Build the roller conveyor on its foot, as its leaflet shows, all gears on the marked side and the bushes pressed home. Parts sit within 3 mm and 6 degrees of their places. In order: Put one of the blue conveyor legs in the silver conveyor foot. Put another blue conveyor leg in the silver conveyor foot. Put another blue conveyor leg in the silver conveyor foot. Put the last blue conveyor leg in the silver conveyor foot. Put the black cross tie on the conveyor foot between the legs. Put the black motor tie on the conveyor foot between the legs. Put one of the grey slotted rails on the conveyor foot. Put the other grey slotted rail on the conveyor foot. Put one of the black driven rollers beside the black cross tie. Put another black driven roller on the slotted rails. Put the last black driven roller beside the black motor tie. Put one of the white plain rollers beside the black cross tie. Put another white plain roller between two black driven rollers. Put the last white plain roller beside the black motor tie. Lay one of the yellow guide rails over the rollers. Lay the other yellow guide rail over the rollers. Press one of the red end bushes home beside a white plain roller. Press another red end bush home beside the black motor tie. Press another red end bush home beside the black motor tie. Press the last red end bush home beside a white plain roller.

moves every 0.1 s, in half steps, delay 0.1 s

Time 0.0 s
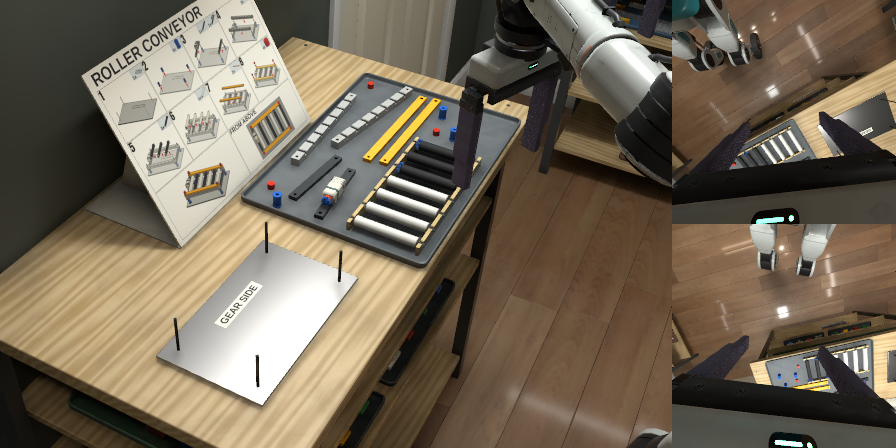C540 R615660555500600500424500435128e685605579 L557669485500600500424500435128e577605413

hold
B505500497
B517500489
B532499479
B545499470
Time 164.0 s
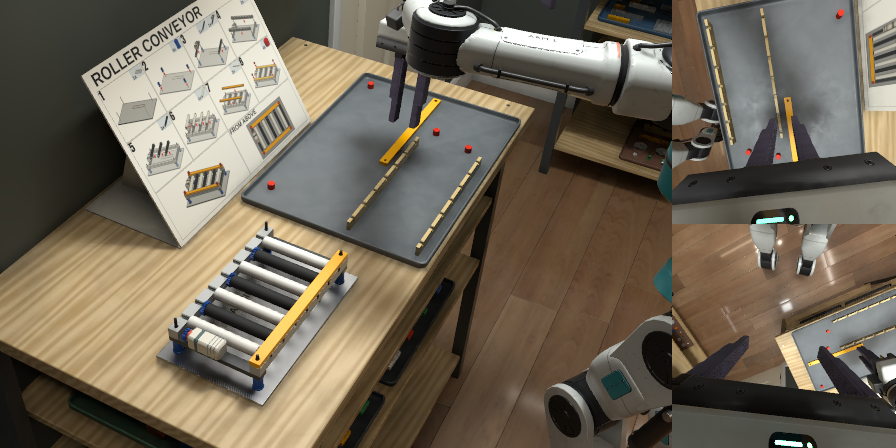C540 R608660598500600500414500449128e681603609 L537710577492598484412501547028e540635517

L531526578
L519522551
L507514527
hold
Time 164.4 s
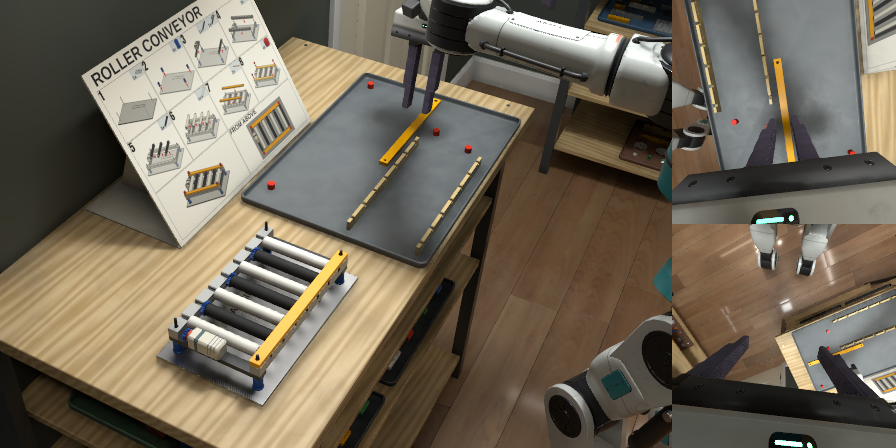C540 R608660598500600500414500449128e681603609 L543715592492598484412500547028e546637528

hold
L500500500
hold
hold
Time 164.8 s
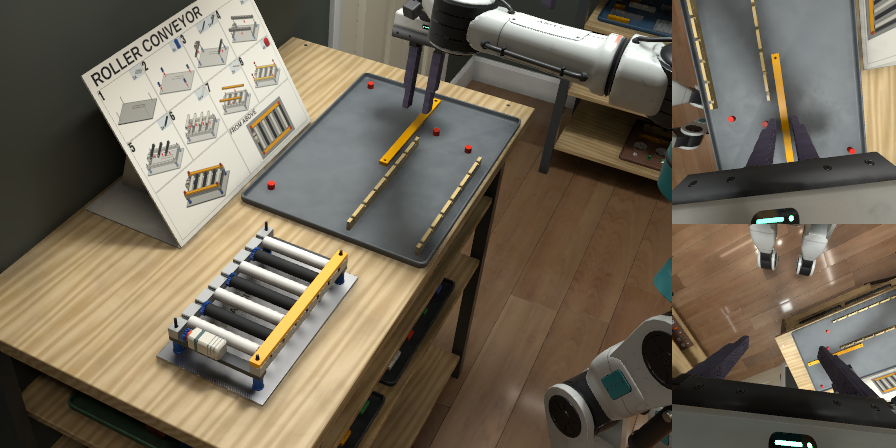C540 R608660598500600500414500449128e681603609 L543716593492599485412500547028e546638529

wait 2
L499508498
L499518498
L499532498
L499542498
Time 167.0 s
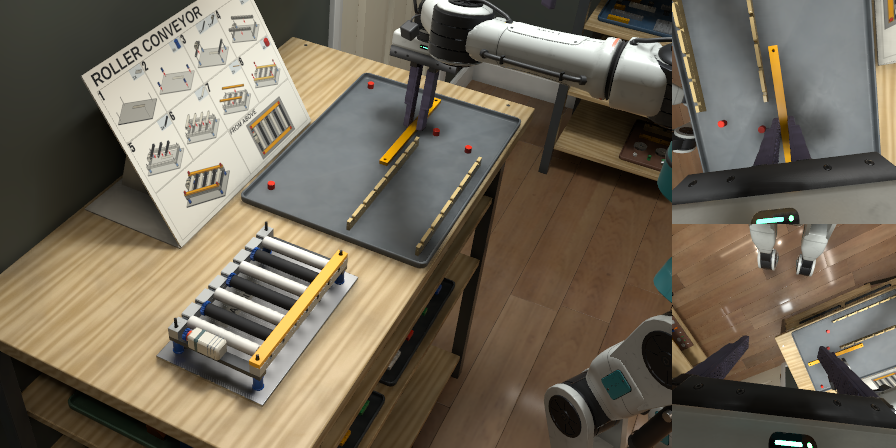C540 R608660598500600500414500449128e681604609 L543725592492599485412500547015e547643529

L493440492e490464491
L473436463
L450442428
L436464410
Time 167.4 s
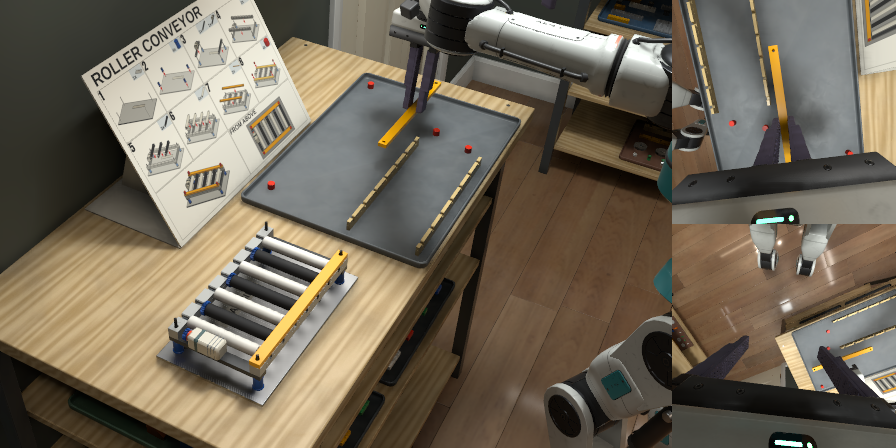C540 R608660598500600500414500449128e681604609 L540713589491599485412499547015e544636524

L429484402
L428492398e473494408
L428492398e481490407
L428492398
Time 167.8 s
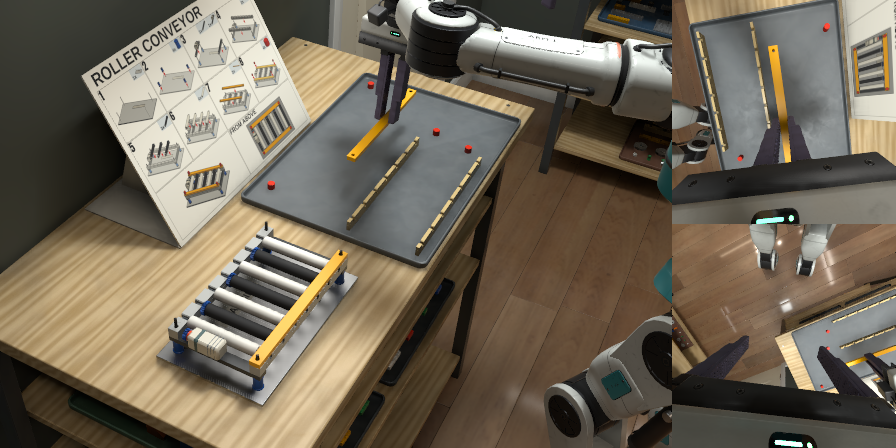C540 R608660598500600500414500449128e681603610 L525707568492599485412500547015e536634503

L428494400
L428494400
L428496398
L428496398
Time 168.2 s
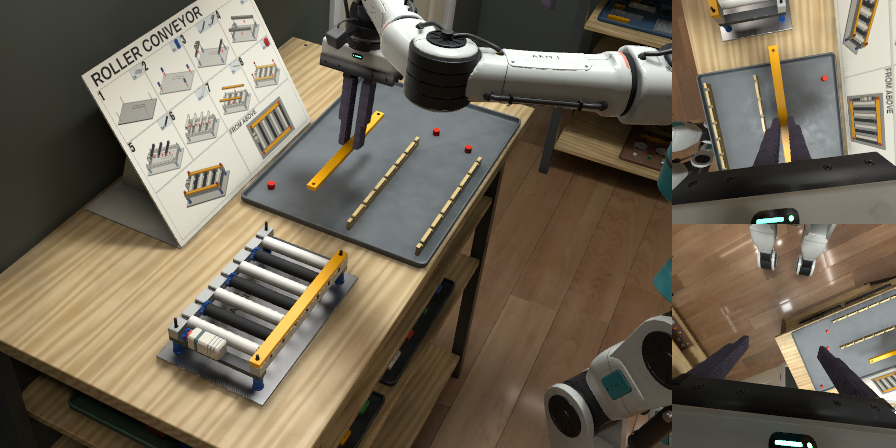C540 R608660598500600500414500449128e681604609 L509706545492599485412500547015e535634483

L428498400
L426498400
L426500400
L428500398
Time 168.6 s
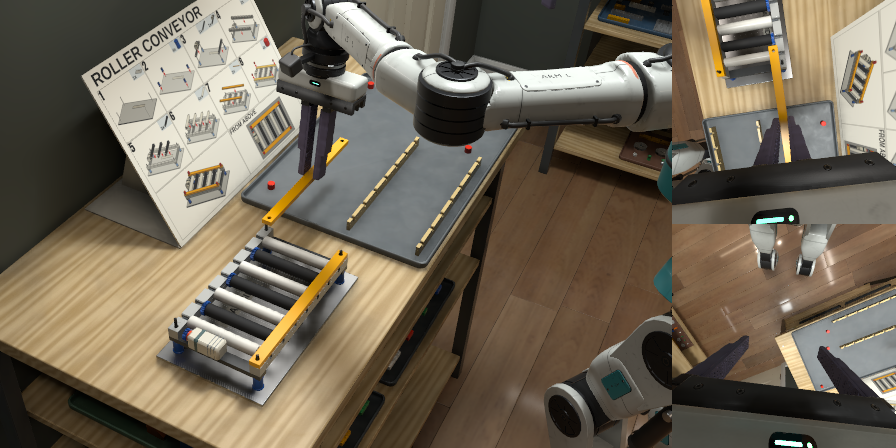C540 R608660598500600500414500449128e681604609 L493705523493599485412500547015e537636468

L428500398
L426500398
L426502400
L433502407
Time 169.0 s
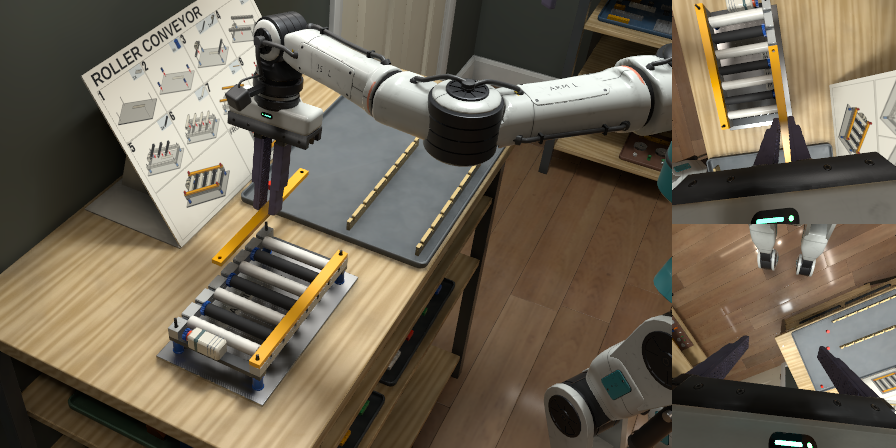C540 R608660598500600500414500449128e681604609 L477705500493599485412501547015e539637461

L440500417
Re500500500 L455500441e496492512
L471500465
L485498486
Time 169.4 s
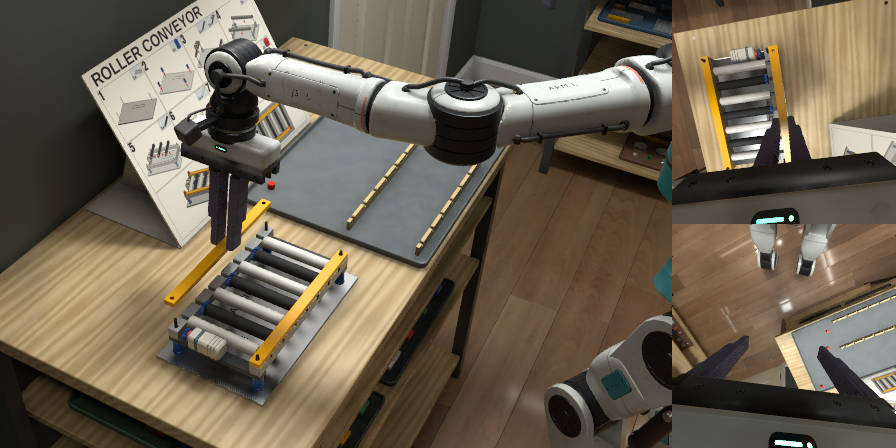C540 R608660598500600500414500449128e681604609 L465706482493599485412501547015e539636462

L497500497
hold
hold
hold
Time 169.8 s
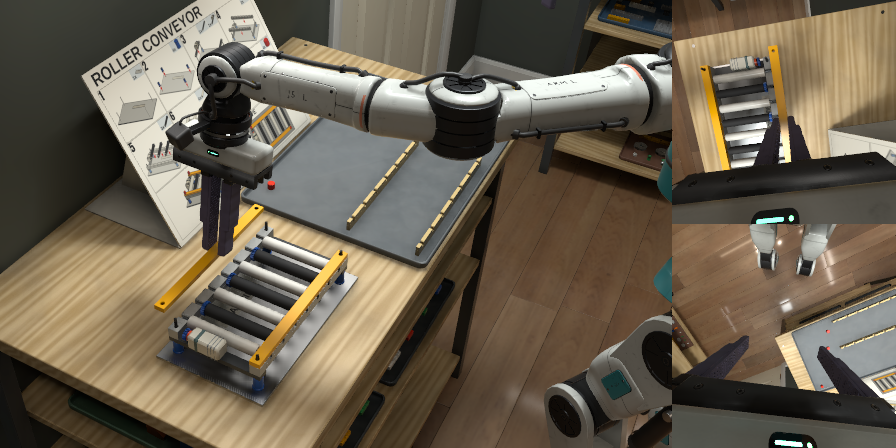C540 R608660598500600500414500449128e681604609 L463706480492599485412500547015e538636463

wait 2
L511504496
L520510491500498500500
L520512489
L513512494
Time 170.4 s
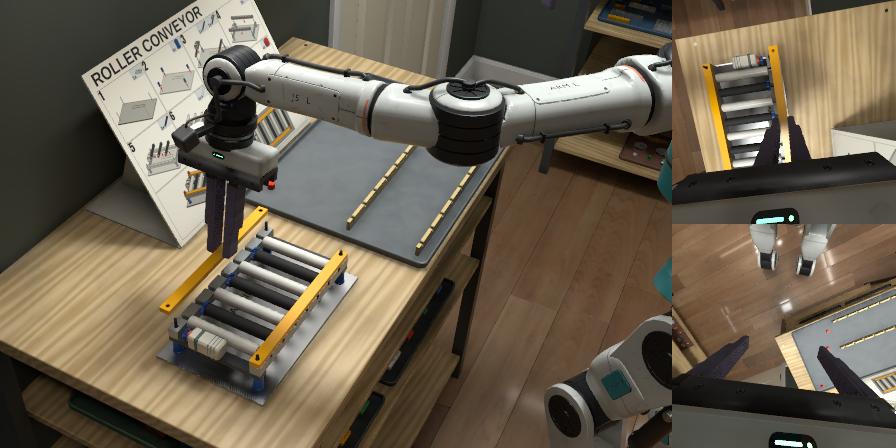C540 R608660598500600500414500449128e681604609 L465707479492598485411500546015e540636460

L506512498
L502516499
L500520500
L500522500
